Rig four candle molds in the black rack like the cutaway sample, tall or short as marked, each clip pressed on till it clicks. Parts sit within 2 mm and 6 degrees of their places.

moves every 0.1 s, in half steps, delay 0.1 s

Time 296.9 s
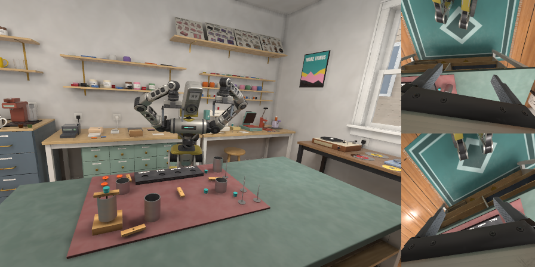C513 R459546539500600500599500512110e401524565 L540535559500600500599500512110e580514609

hold
R500496500 L500496500
R500488500e500488500 L500488500e500488500
R500476500e500476500 L500476500e500476500
R500466500e498464499 L500466500e502464501
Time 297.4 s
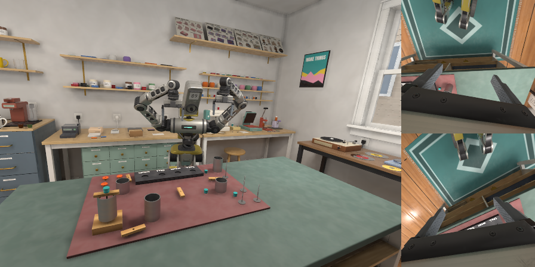C513 R459544539500600500599500512110e401523565 L540534559500600500599500512110e580514609

R500458500e500458500 L500458500e500458500
R500448500e504454501 L500448500e496454499
R500448500e504454501 L500448500e494456498
R500454500e502456501 L500454500e498458499
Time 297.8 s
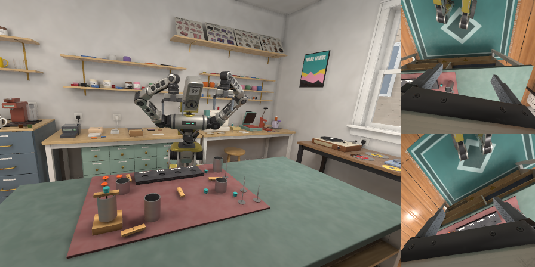C513 R459534539500600500599500511110e401515565 L540524559500600500599500512110e579505608

R500460500e500458500 L500460500e500458500
R500460500e500458500 L500460500e500458500
R500460500e500460500 L500460500e502460501
R500458500e500460500 L500458500e500460500
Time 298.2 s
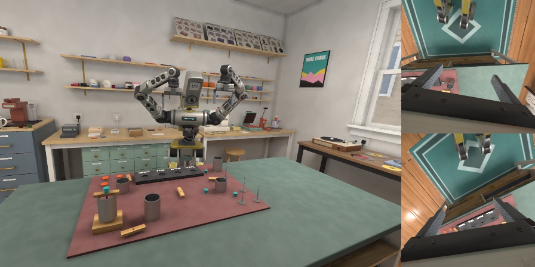C513 R459525539500600500599500512110e401506565 L540515559500600500599500512110e579496608

R500460500e500460500 L500460500e500460500
R500460500e500460500 L500460500e500460500
R500462500e498460499 L500462500e502460501
R500458500e500458500 L500458500e500458500
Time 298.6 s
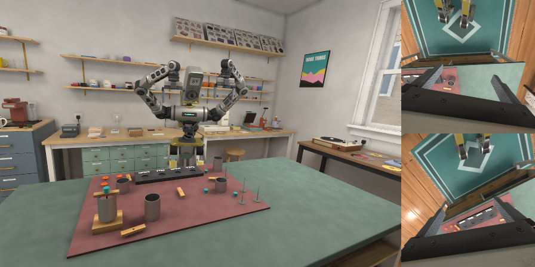C513 R459517539500600500599500512110e401497565 L540506559500600500599500512110e579487608

R500458500e500458500 L500458500e500458500
R500458500e500458500 L500458500e500458500
R500460500e500458500 L500460500e502458501
R500460500e500458500 L500458500e500458500
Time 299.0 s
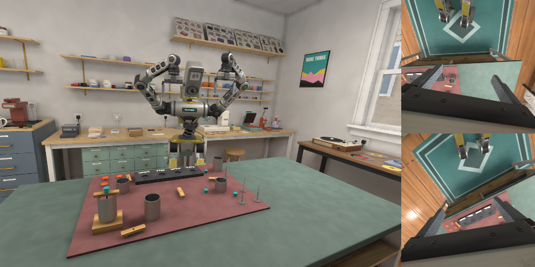C513 R459506539500600500599500512110e401486565 L540496559500600500599500512110e579476608

R500460500e500460500 L500460500e500458500
R500464500e498462499 L500464500e502460501
R500474500e494466498 L500474500e506466502
R500486500e496480499 Le506480502
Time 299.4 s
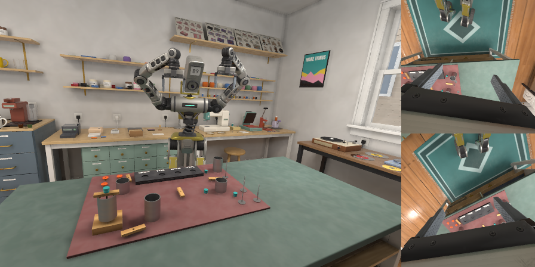C513 R459499539500600500599500512110e401478565 L540488559500600500599500512110e579468609

R500496500 L500498500
hold
hold
R500498500
L500498500
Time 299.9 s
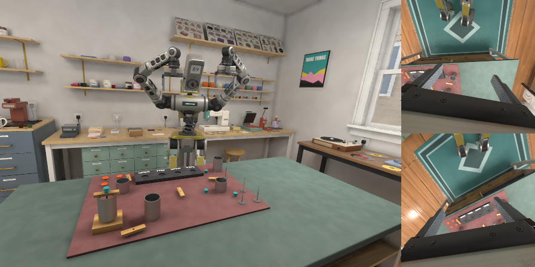C513 R459499539500600500599500512110e401477565 L540488559500600500599500512110e580467609

B501500497
B502500487
B504500475
B506500462
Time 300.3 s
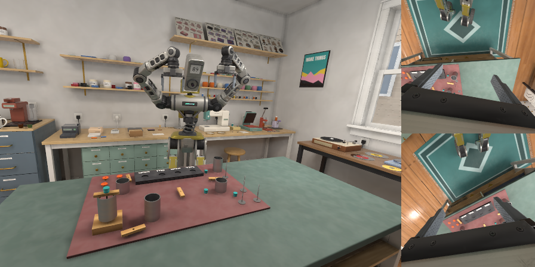C513 R456499539500600500600500508110e398477567 L538488556500600500600500508110e579467604

R498500499 L499500498 B509500451
R498500499 L499500498 B511499441
B512499433
L496500499 B512499427
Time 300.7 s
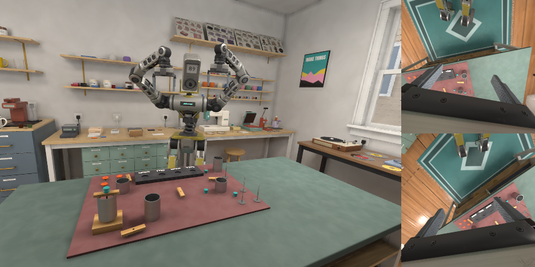C513 R442499540500600500600500494110e390477573 L525488544500600500600500494110e574467590

R498500501 B513499423
B514499422
B514499423
B513499425
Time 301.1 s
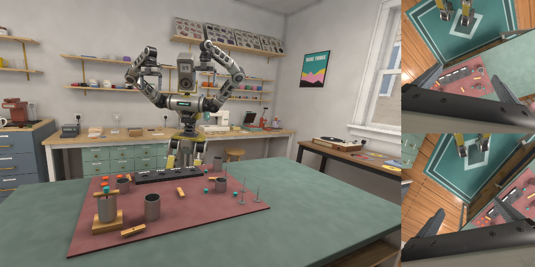C513 R421499545500600500596500471110e378477589 L502488530500600500596500472110e561467564

B511499430
B510499437
B509500447
B508500457
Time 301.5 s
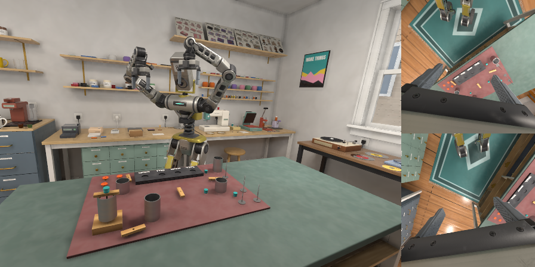C513 R402499554500600500587500451110e369477609 L478488523500600500587500452110e540467540

L502500499 B506500469
R502498499 B503500481
L504498501 B502500493
B509500499
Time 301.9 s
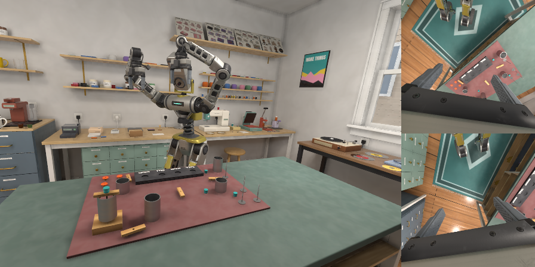C513 R397499557500600500584500446110e368477614 L471488521500600500584500446110e534467535

B521500501
B535500500
B547500500
B556500499
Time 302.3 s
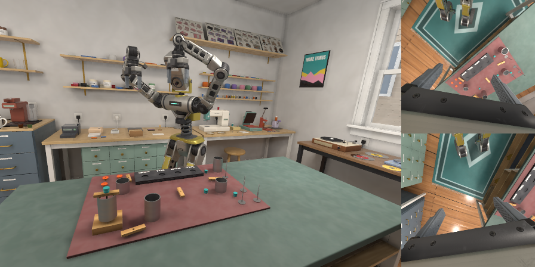C513 R392498549500600500584500446110e363477608 L466488513500600500584500446110e530467528

B561500499
B564500500
B563500500
B560500500
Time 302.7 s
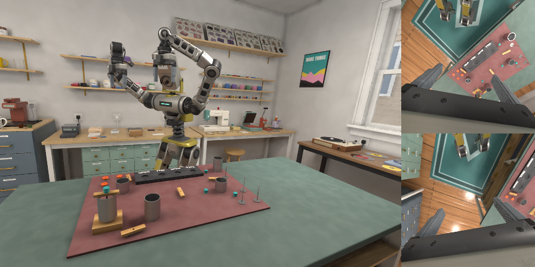C513 R375499523500600500584500446110e346477581 L450488487500600500584500446110e512467501

B554500500
L501500502 B545500500
B533500500
B521500500
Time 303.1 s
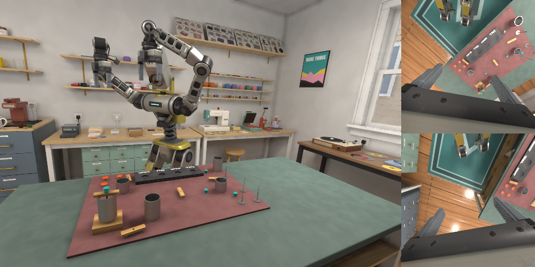C513 R365499508500600500584500446110e337477567 L440488471500600500584500446110e503467487

hold
B502500505
B501500515
B504500526
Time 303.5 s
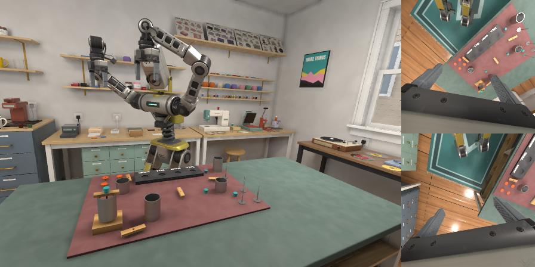C513 R364498504500600500585500447110e334477562 L439488469500600500585500447110e501467483

R501502496 B506500536
L501500498 B508500544
R502500499 L502500501 B510500553
B511501560
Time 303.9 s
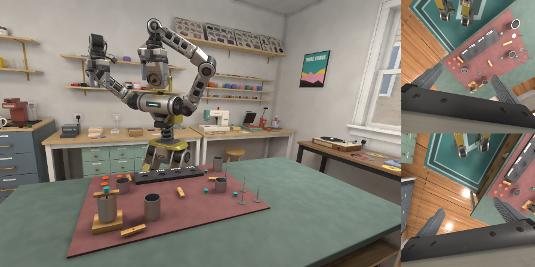C513 R371499494500600500590500457110e334477549 L449488467500600500590500457110e508467487

B512501567
L502500499 B513501573
B513501577
B514501580
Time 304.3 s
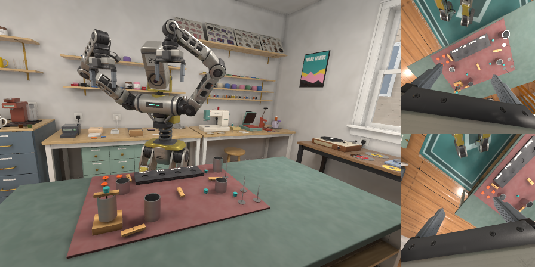C513 R386499476500600500597500476110e338477524 L468488466500600500597500476110e521467497

B514501582
B514501582
B514501581
B513501579
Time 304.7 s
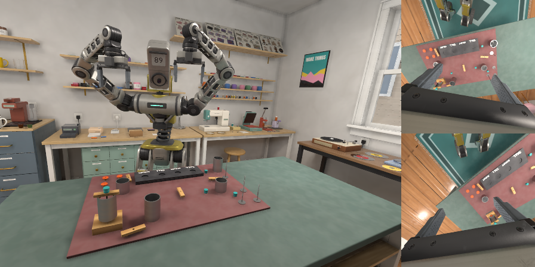C513 R407499460500600500600500500110e350477496 L490488470500600500600500500110e533467513

B513501576
B512501571
B511501565
B510500558
